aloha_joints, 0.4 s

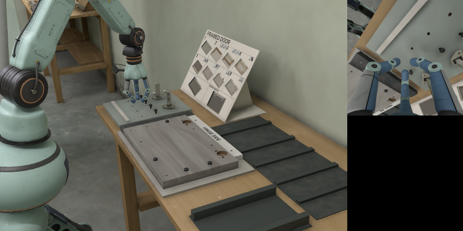R joints -24 22 112 -6 38 14, 394 180 67, 0 -1 -100, 97 26 0, 25, tips 0 -20 147, 17 11 147, -18 10 147. Torso joints 255. Base. Camera -71 -1340 699, 34 84 -41, 92 -40 -5
[-0.416, 0.382, 1.956, -0.111, 0.670, 0.239, 0.18, 0.000, -0.020, 0.147, 0.017, 0.011, 0.147, -0.018, 0.010, 0.147, 0.255, 0.000, 0.000, 0.000]

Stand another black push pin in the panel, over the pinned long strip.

[-0.509, 0.482, 1.787, -0.115, 0.741, 0.328, 0.18, 0.000, -0.021, 0.147, 0.018, 0.011, 0.147, -0.018, 0.010, 0.147, 0.255, 0.000, 0.000, 0.000]
